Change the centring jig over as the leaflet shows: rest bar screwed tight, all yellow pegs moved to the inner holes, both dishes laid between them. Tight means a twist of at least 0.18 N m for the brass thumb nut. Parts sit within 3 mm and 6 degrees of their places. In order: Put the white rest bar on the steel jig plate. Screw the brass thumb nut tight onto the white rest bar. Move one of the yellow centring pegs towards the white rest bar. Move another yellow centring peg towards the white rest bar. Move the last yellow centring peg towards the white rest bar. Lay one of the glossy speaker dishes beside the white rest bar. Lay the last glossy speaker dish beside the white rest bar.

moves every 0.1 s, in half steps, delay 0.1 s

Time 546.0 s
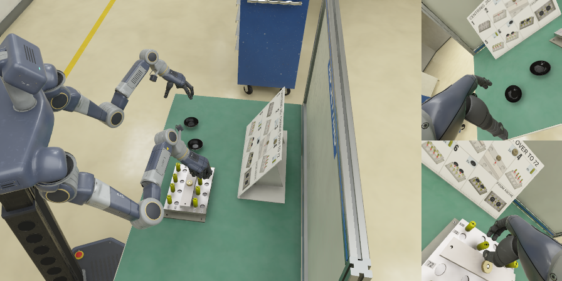C547 R481825510500600500599500485029t515525625i524569626m506569626r490541563l478540557e439787437 L456810614500600500400500504096t515512623i523394624m506394625r490460566l479461560e386795567

R537492555r500500502e520464557
R540496558t500501500e517462562
R531502544r500500502l501500501e507474548
R511514518
R500514500l501499501
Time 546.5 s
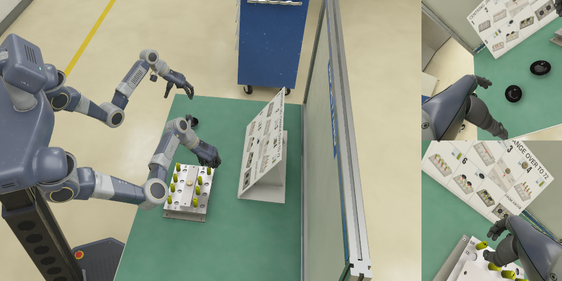C547 R490825523499600499599500485028t515526625i523568626m506569626r490541566l478540559e443779451 L456811614500600500400500504096t515512623i523394624m506394625r490460566l479461560e386795567

R497508493
hold
hold
hold
R498512498t500507500i500494500m500494500
